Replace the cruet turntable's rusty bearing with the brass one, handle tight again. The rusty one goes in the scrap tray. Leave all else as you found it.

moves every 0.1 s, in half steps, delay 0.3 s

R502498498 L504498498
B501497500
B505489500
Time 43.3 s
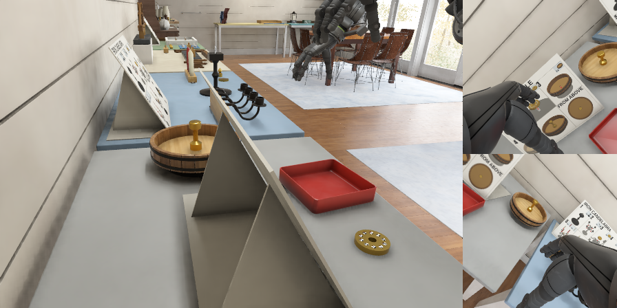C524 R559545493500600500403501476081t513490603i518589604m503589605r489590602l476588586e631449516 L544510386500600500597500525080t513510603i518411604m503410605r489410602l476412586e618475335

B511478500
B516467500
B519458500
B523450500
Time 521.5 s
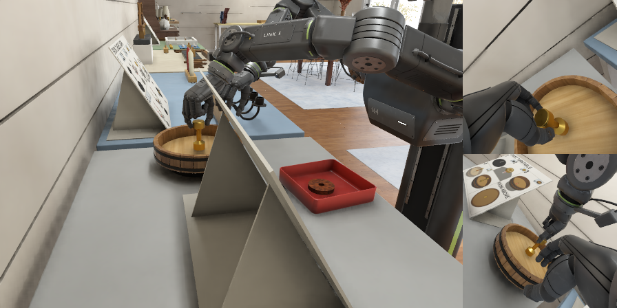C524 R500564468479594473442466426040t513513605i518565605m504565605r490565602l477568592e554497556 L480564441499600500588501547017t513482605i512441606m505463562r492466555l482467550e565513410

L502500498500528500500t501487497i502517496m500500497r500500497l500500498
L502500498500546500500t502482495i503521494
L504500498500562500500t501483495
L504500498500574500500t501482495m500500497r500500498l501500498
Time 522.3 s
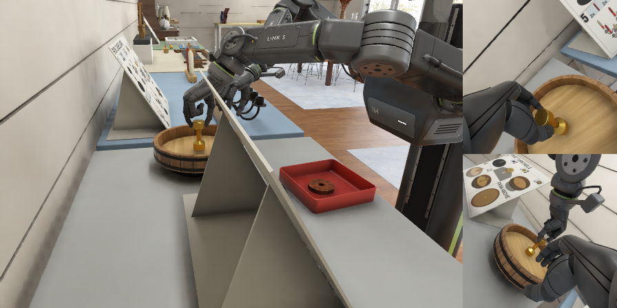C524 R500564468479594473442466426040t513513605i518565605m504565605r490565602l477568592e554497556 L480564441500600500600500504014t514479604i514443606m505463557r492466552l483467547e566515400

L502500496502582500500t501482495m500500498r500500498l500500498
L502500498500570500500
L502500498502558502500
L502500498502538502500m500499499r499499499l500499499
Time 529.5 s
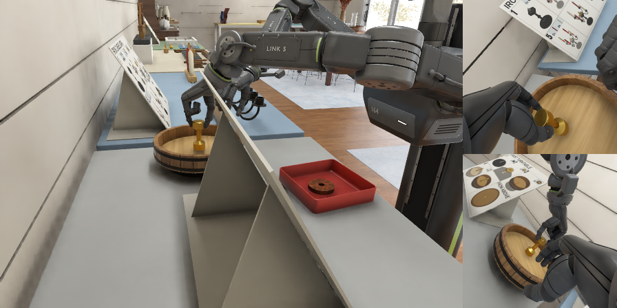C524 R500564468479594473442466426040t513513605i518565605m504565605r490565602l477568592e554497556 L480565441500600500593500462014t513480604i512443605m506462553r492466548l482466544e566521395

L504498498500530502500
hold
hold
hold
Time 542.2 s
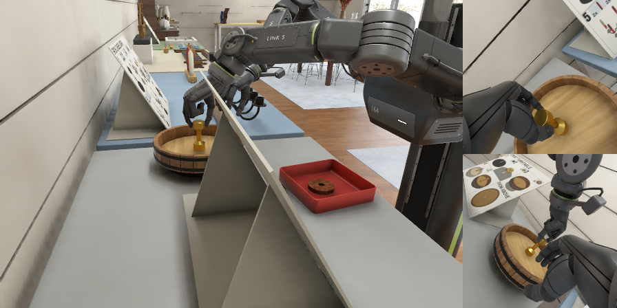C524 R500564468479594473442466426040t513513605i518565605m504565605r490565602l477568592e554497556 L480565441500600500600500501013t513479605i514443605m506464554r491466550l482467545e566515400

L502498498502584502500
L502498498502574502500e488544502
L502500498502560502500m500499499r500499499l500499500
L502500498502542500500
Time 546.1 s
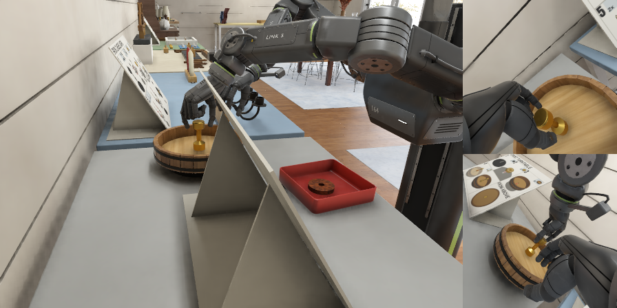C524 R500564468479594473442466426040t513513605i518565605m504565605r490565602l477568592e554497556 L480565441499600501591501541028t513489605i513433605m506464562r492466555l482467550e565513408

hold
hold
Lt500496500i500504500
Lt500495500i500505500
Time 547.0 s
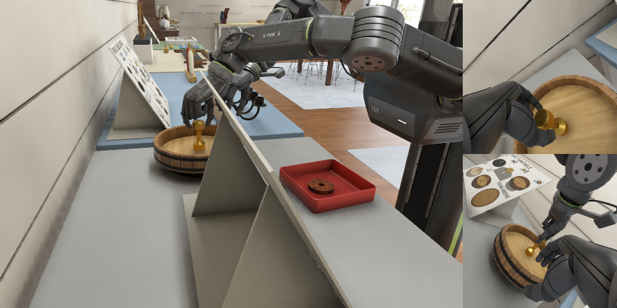C524 R500564468479594473442466426040t513513605i518565605m504565605r490565602l477568592e554497556 L480565441499600500588501547021t513484605i513438605m506464562r492466555l482467550e565513410

Lt500495500
Lt500495499i501506499
Lt501489497i502514497m500500498r500500498l500500498
L502500498t501483495i502520494m500500497
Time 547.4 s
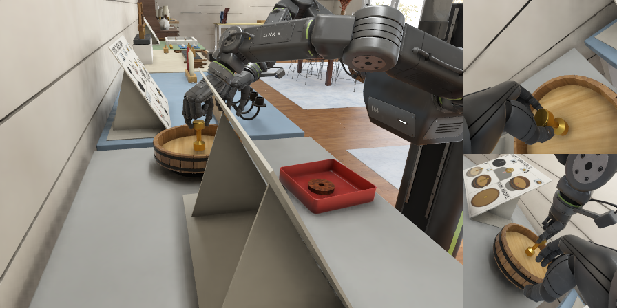C524 R500564468479594473442466426040t513513605i518565605m504565605r490565602l477568592e554497556 L480565441499600500588501547014t513479605i513441606m506464562r492466555l482467549e565513410

Lt501482495i502519494r500500498l501500498
L502498500500504500500t502481494i503519494m500500497r500500498l501499498
L504498498500516500500r500500498
L504498498500534500500m500500497r500500498l500500498
L502498498500552500500e510504460
L502498500500566500500t501482495m500500497r500500498l500500498
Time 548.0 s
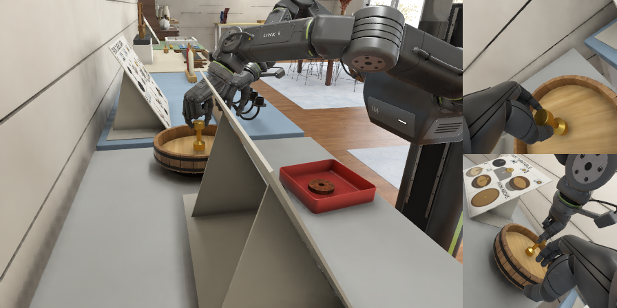C524 R500564468479594473442466426040t513513605i518565605m504565605r490565602l477568592e554497556 L480565441499600500590501543013t513479604i513442605m506464558r492466552l483466546e565513409

L502498500500578500500
L502498500500584500500m500500498r500500498l500499498
L502498500500588502500
L502498500502588502500
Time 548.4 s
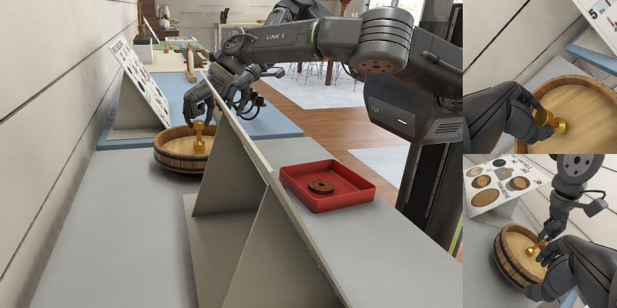C524 R500564468479594473442466426040t513513605i518565605m504565605r490565602l477568592e554497556 L480565441500600500600500507013t513479605i514442605m506464555r492466550l482466544e566514402

L502500498502586502500m500499499r500499499l500499499
L502500498502578502500e490548494
L502500498500566502500
L502498500500552502500
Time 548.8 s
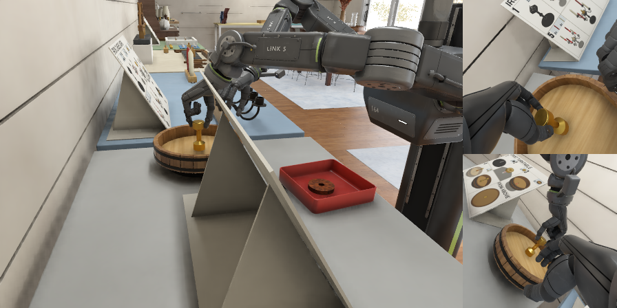C524 R500564467479594473442466426040t513513605i518565605m504565605r490565602l477568592e554497556 L480565441500600500593500465013t513479605i514443605m506463554r492466548l482466543e566522395

L504498500500534500500r499499499
hold
hold
hold
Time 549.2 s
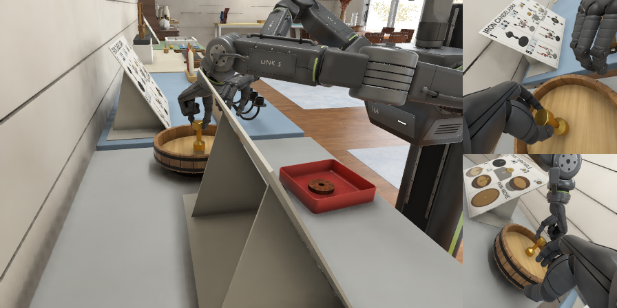C524 R500564468479594473442466426040t513513605i518565605m504565605r490565602l477568592e554497556 L480565441499600501577501437014t514479605i514443605m506463553r492465548l482465543e565527395

hold
Lt501483495i502517495r500499500
Lt500492498i500508498
Lt500501500i500499500r500501500
Lt500501500r500501500
Lt500502500i501499500
Lt500502500i500499500
L502500500t500504500i500497500
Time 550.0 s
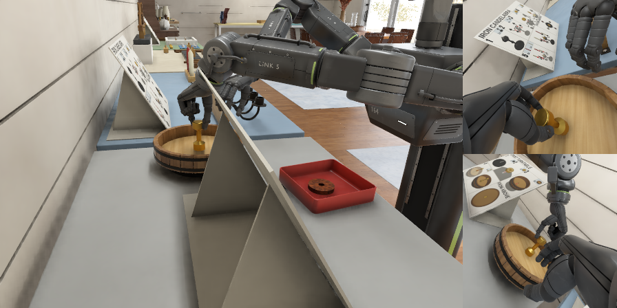C524 R500564468479594473442466426040t513513605i518565605m504565605r490565602l477568592e554497556 L480565441500600501576501435017t513481605i514440606m506463553r491465547l482465543e565527396

Lt500508500i500492500m500501504r500500503l500501503
Li499493500m500501506r500501503
Lt499504500m500501506r500501506l500502505
Lm499500505l500501503
Lr500500504l500500502
Ll500500501
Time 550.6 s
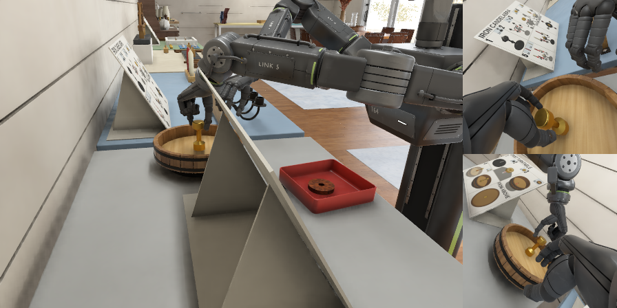C524 R500564468479594473442466426040t513513605i518565605m504565605r490565602l477568592e554497556 L480565441500600501576501435028t513489605i513433606m506464559r492466551l482466546e564527396

Lm500500501l501501502
L502498500r500500501
L502498500500490500500l500500501
L502498500500476500500
L502498498500456500500
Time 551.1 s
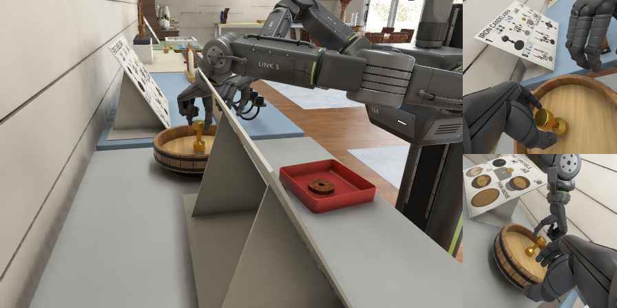C524 R500564468479594473442466426040t513513605i518565605m504565605r490565602l477568592e554497556 L480565441500600501576501435028t513489605i513432606m505464562r492466555l482468550e564527396

L502498498500440500500
L502496498500428502500e510452504
L504498500500418502500
L504498502500414502500
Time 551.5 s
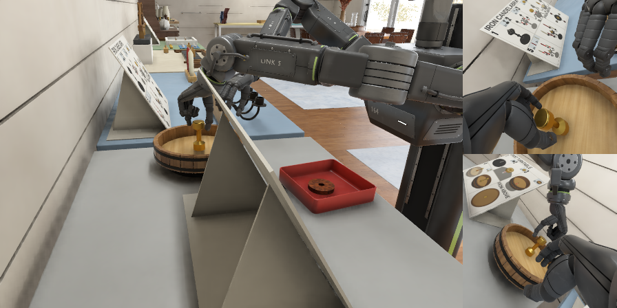C524 R500564468479594473442466426040t513513605i518565605m504565605r490565602l477568592e554497556 L479565441500600501587500451028t513489605i513432606m505464562r492466555l482467550e566524395

L504498502502410500500
L502496502500412500500e492464558
L502496500500416500500
L502496500500428502500
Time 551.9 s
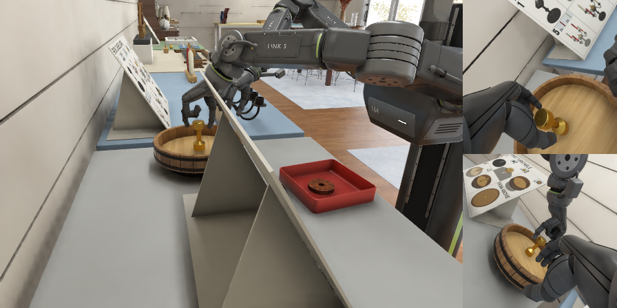C524 R500564468479594473442466426040t513513605i518565605m504565605r490565602l477568592e554497556 L480565441500600501600500502028t513489605i513432606m505464562r492466555l482467550e567516398

L502496498500440502500
L504498498500458502500
L504498498498476500500
hold
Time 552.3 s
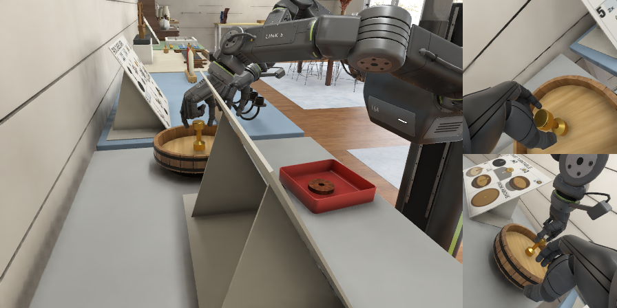C524 R500565468479594473442466426040t513513605i518565605m504565605r490565602l477568592e553497556 L479565441499600501591501541028t513489605i513432606m505464562r492466555l482467550e565512407

hold
hold
Lt500499500i500501500
Lt500495500i500505500
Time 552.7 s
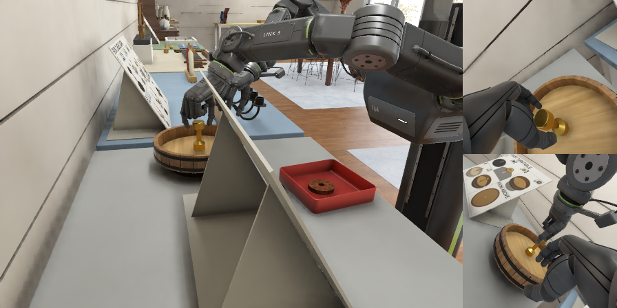C524 R500565468479594473442466426040t513513605i518565605m504565605r490565602l477568592e553497556 L479564441499600500588501547028t513489605i513432606m505464562r492466555l482467550e564512410

hold
Lt500495500i500506500
Lt500495500i500506500
Lt500496500i500506500
Lt500495500i500507500
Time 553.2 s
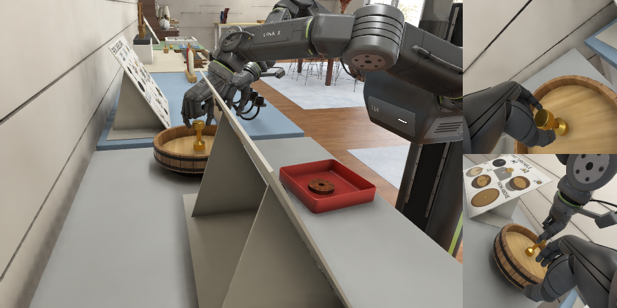C524 R500564468479594473442466426040t513513605i518565605m504565605r490565602l477568592e553497556 L479564441499600500588501547021t513485605i513437606m505464562r492466555l482467550e564512410

Lt500495500i500502500
Lt500498499i500504499
Lt500492498i501511497m500500499r500500499
Lt501485496i502518495m500500497r500500497l501500498
Lt501482495i503521493
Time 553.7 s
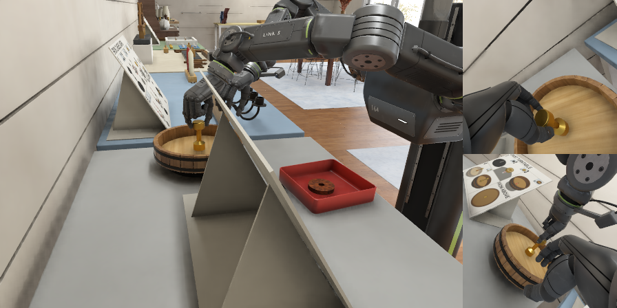C524 R500564468479594473442466426040t513513605i518565605m504565605r490565602l477568592e553497556 L479564441499600500588501547015t513480605i512442606m505464562r492466555l482467550e564512410

Lm500500497
L504498500500506500500t501482495m500500497r500500498l501500498
L502498500500514500500r500500498
L502498500502524500500m500500497r500500498l500500498
L502498500502532500500e506502478
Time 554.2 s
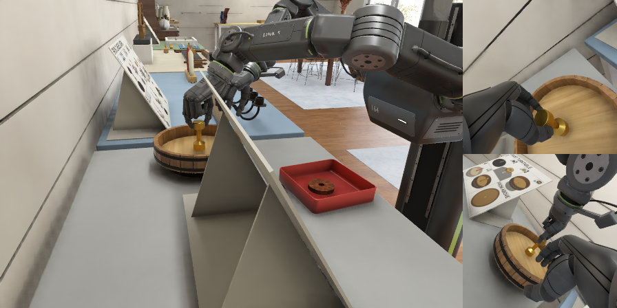C524 R500565468479594473442466426040t513513605i518565605m504565605r490565602l477568592e553497556 L479565441499600500588501547013t513480604i512443605m505464558r492466552l483467547e564512410

L502498500500540500500m500500498r500500498l500500498
L502498498500548500500
L502498498500552502500m500499498r500499498l500499498
L504498498500556502500
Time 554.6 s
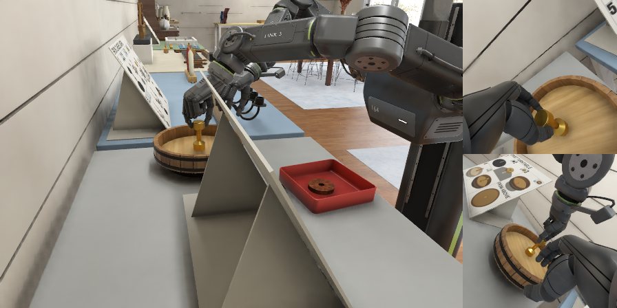C524 R500564467479594473442466426040t513513605i518565605m504565605r490565602l477568592e553497556 L479565441499600500595500532013t512480604i512443605m505464555r492466550l482467545e565512406

L504498498500558502500
L502498498500560500500
L502498498500562500500m500499500r500499499l500499500
L504498498502562500500
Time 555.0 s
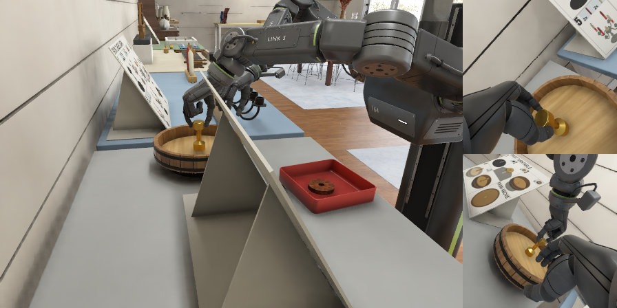C524 R500564468479594473442466426040t513513605i518565605m504565605r490565602l477568592e554497556 L479565441499600500600501502014t513480604i512443605m505463553r492465548l482466543e567515399

L504498498502558500500e496534484
L504498496502556500500
L504498498500552502500
L504500498500548502500
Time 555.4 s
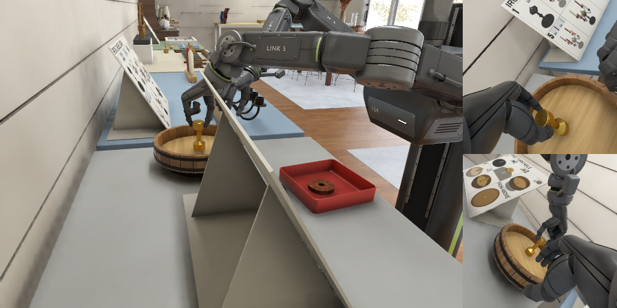C524 R500564468479594473442466426040t513513605i518565605m504565605r490565602l477568592e554497556 L480565441500600501593500464014t513480604i512443605m505462553r492464548l482465543e566521395

L504500498500540500500
L504498498500534500500
L504498498500524500500
hold
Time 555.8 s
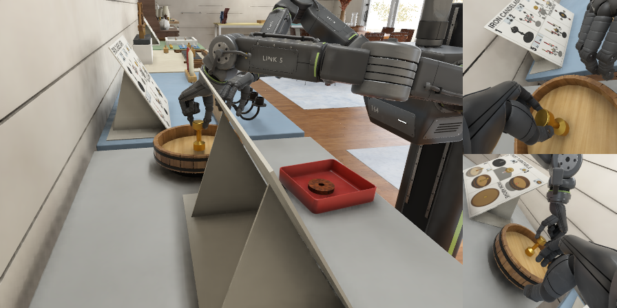C524 R500564468479594473442466426040t513513605i518565605m504565605r490565602l477568592e553497556 L480565441499600501582501443014t513480604i512443605m505462553r492464548l482465543e565525395

hold
hold
hold
Lt499483496i503518495
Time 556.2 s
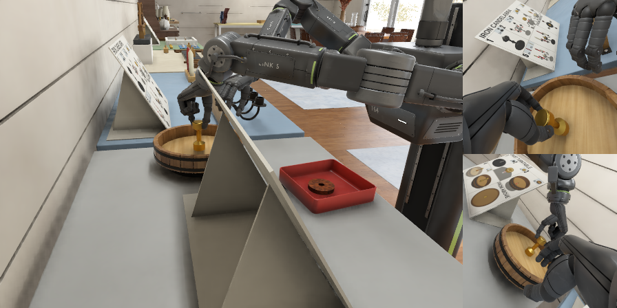C524 R500564468479594473442466426040t513513605i518565605m504565605r490565602l477568592e553497556 L480565441499600501576501435014t513480604i512443605m505462553r492464548l482465543e565527395

Lt499492498i501508498
Lt500501500i500499500
hold
Lt500502500i500499500
L504498500t500502500i500499500
Lt500504500i500497500
Lt500508500i501491499m500501504r500500501l500500501
Li500493500m500500505r500502505l500502505
Lt499504500i500496500m500500505
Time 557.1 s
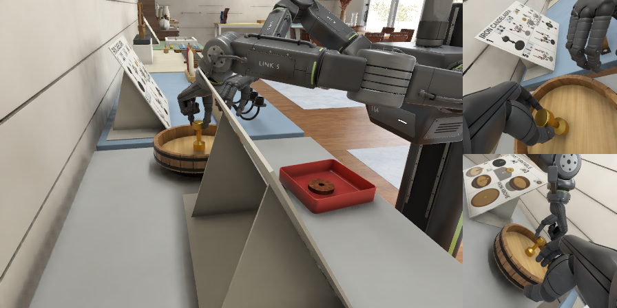C524 R500564468479594473442466426040t513513605i518565605m504565605r490565602l477568592e553497556 L480564441500600501576501435021t513484605i512438606m505462553r492464548l482465543e565527395

Li500499500m500500505r500501503l500501502
Lm500501504r500500502l500500501
Lm500501503l501500501
Lr500500503l501500503
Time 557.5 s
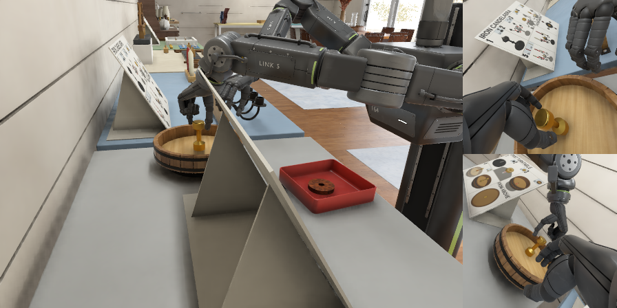C524 R500564468479594473442466426040t513513605i518565605m504565605r490565602l477568592e553497556 L480564441500600501576501435029t513489605i512432605m505463560r492466552l482467547e565527395

L502500498r500500502l500500501
L502502498500490500500l500500501
L502502498500476500500
L502500500500456500500
L502498500500442500500e510460500
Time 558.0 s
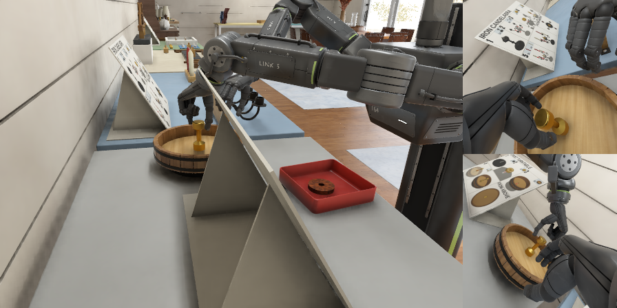C524 R500564468479594473442466426040t513513605i518565605m504565605r490565602l477568592e553497556 L480565441500600501576501435029t513489605i512432605m505463562r492466555l482467549e565527395

L504496500500428500500
L504496500500420500500
L502498500500412502500
L500498500500410502500
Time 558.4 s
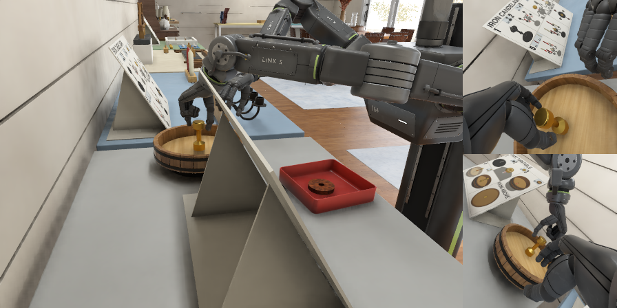C524 R500564467479594473442466426040t513513605i518565605m504565605r490565602l477568592e554497556 L480565441500600500590500455029t513489605i512432605m505463562r492466555l482467550e566522394

L500498500500412502500e492464560
L500498500500418502500
L502496498500428502500
L502496500500440500500
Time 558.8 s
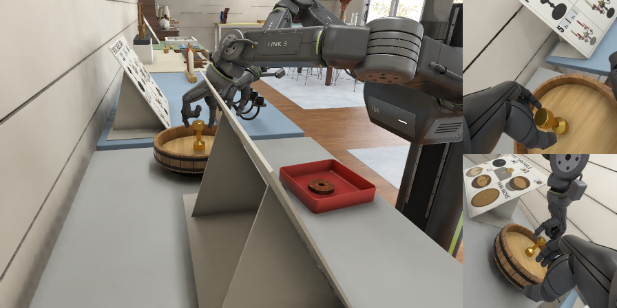C524 R500564468479594473442466426040t513513605i518565605m504565605r490565602l477568592e553497556 L480565441500600500600500502029t513489605i512432605m505463562r492466555l482467550e566514401

L504496500500458500500
hold
hold
hold
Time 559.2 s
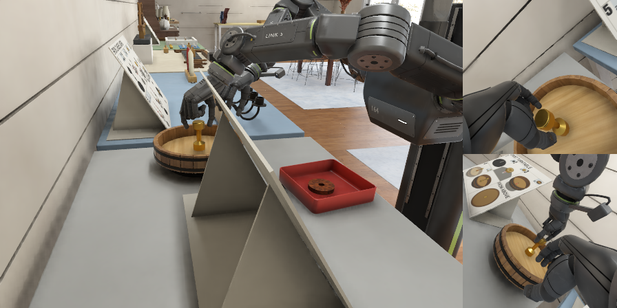C524 R500564468479594473442466426040t513513605i518565605m504565605r490565602l477568592e554497556 L479565441499600501591500541029t513489605i512432605m505463562r492466555l482467550e565512409

L502500498
hold
Lt500496500i500504500
Lt500495500i500505500
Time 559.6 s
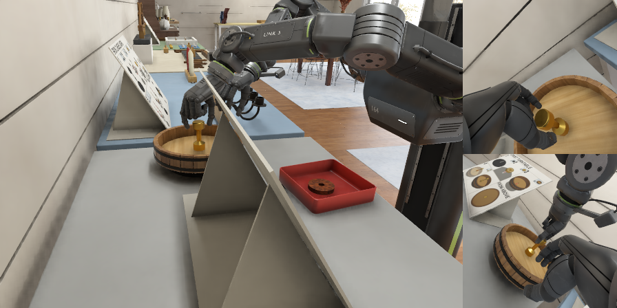C524 R500564468479594473442466426040t513513605i518565605m504565605r490565602l477568592e554497556 L479565441499600500588501547028t513489605i512432605m505463562r492466555l482467550e565512410

Lt500495500i500505500
Lt500495500i500505500
Lt500496500i500505500
Lt500496500i500505500
Lt500495500i500505500
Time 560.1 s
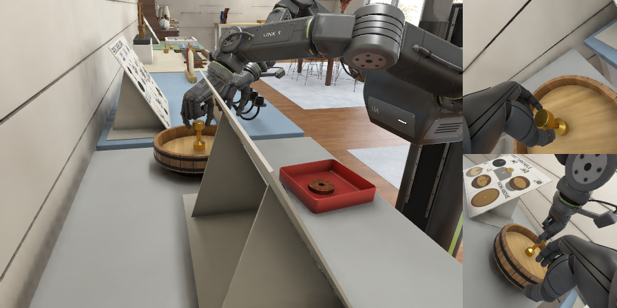C524 R500564468479594473442466426040t513513605i518565605m504565605r490565602l477568592e554497556 L479565441499600500588501547019t513483605i513439605m505463562r492466555l482467550e565512410

Lt500501500i500505500
Lt500495499i501505499
Lt501488497i502512497m500500498r500500498l500500498
Lt502481494i503517494m500500497
Lt501481495r500500497l501500498
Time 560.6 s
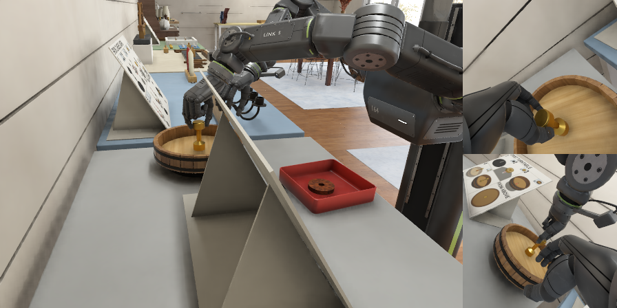C524 R500564468479594473442466426040t513513605i518565605m504565605r490565602l477568592e554497556 L479565441499600500588501547016t513481605i513443606m505463562r492466555l482467550e565512410

Li502517494m500500497l501499498
L504498498500508500500t501488497i501512497r500500498
L504498498500518500500t500491498i500508498m500500497r500500498l500500498
L504496498500530500500r500500498l500500498
L504496500500538500500m500500497r500500498
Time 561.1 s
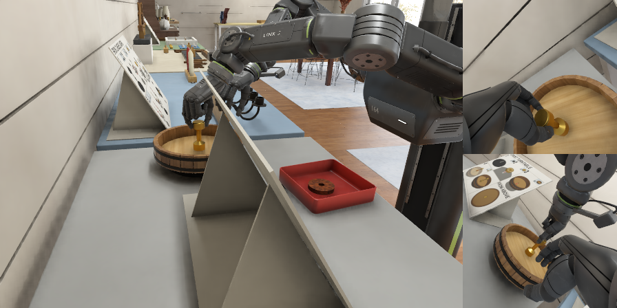C524 R500564468479594473442466426040t513513605i518565605m504565605r490565602l477568592e554497556 L479565441499600500589501545014t513480604i513443605m505463557r492466551l483466546e565512410

L504498500500544500500t499490498i501510498r500500498l500499498e508504468
L504498498500550500500i502511498
L504498498500554502500t499489498i502512497m500499498r499499499
L502498498500558502500t499488497i502514496l500499499
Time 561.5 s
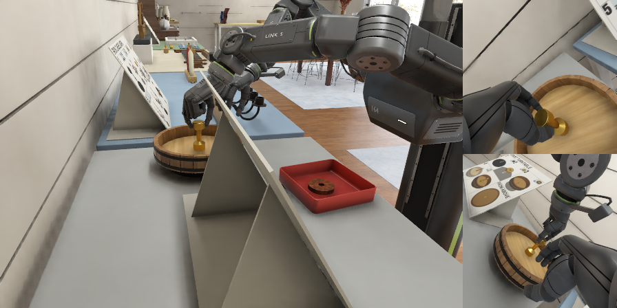C524 R500565468479594473442466426040t513513605i518565605m504565605r490565602l477568592e554497556 L479565441500600500596500528015t514480604i512442605m505463555r492466549l482466544e566513405

L502498498502560500500t499486496i502516495r500499499
L502498498502560500500t500484496i503517495r500499499
L502498498502560500500t500482495i503518494
L502498498500560500500i503519494r500499499
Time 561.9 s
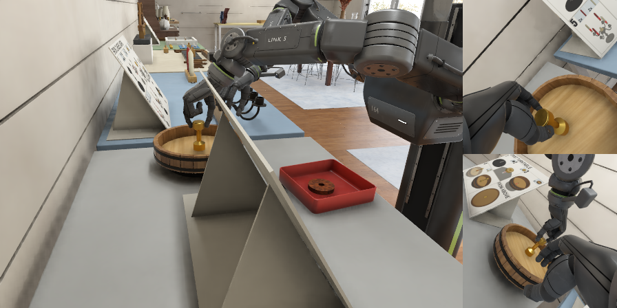C524 R500564468479594473442466426040t513513605i518565605m504565605r490565602l477568592e554497556 L480565441499600500600501497015t514480604i512443605m505462553r492465548l482465543e567515399

L502498500500558502500
L502498500500554502500e492532496
L504498500500550502500
L504498500500544500500
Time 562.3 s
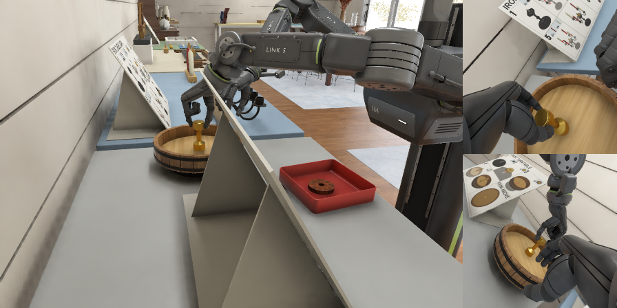C524 R500564468479594473442466426040t513513605i518565605m504565605r490565602l477568592e554497556 L480565441500600500593500464014t514480604i512443605m505462553r492464547l482465543e566521395

L504498498500538500500
L504498498502530500500
hold
hold
